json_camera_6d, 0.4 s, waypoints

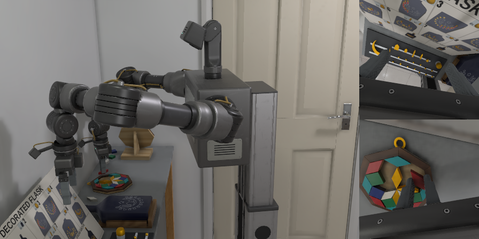R -352 229 1872, 3 95 30, -34 -27 90, 20. L -322 210 1201, 3 96 29, -10 -29 95, 110. Base. Camera 814, -3 -96 -29
{"right": {"position": [-0.352, 0.229, 1.872], "rotation": [-0.939, 0.128, -0.321, -0.344, -0.271, 0.899], "gripper": 0.020}, "left": {"position": [-0.322, 0.210, 1.201], "rotation": [-0.994, 0.058, -0.092, -0.104, -0.289, 0.951], "gripper": 0.110}, "base": [0.000, 0.000, 0.000]}

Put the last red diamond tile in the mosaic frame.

{"right": {"position": [-0.352, 0.241, 1.876], "rotation": [-0.939, 0.126, -0.320, -0.343, -0.271, 0.899], "gripper": 0.015}, "left": {"position": [-0.322, 0.210, 1.201], "rotation": [-0.994, 0.058, -0.091, -0.104, -0.290, 0.951], "gripper": 0.110}, "base": [0.000, 0.000, 0.000]}
